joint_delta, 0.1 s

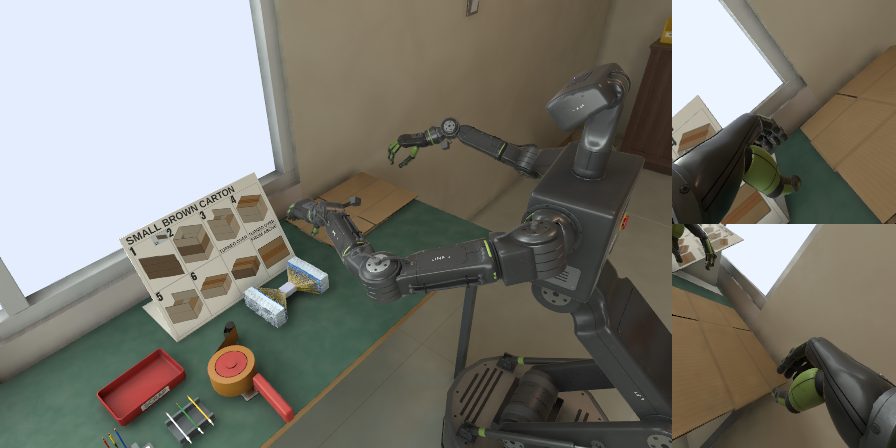R joints 49 38 -26 64 85 -48 -42, 681 -294 100, 40 27 -88, 73 49 48, 20, tips 15 29 124, 21 64 125, 4 65 125, -12 66 122, -28 68 109. L joints 73 36 -76 70 54 -31 26, 716 173 95, 37 -14 -92, -87 30 -39, 57, tips 15 -11 124, 21 -83 125, 4 -83 125, -12 -83 121, -27 -85 109. Torso joints 324. Base. Camera -116 1032 942, 52 -62 -58, -79 -61 -6

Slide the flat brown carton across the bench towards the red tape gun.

R524470496443501504465499t500500500i500500500m500500501r500500500l500500500 L494440498403517580446500t500500500i500500500m500500501r500500500l500499500 B500500500
